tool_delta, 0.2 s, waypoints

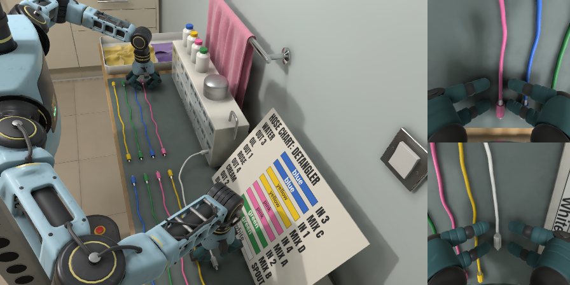R 79 786 403, 0 100 0, 95 0 32, 24, tips 19 -20 109, 19 20 109, -19 20 109, -19 -20 109. L -204 803 1115, 0 100 -1, -95 0 -32, 24, tips 19 20 109, 19 -20 109, -19 -20 109, -19 20 109. Base. Camera 1590, 7 69 72, 99 -10 0

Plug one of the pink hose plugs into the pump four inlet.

R500500500t500500500i500501499m500500500r500499499 L500500500500500500499t500499500i500501500m500501500r500499501 B500500500
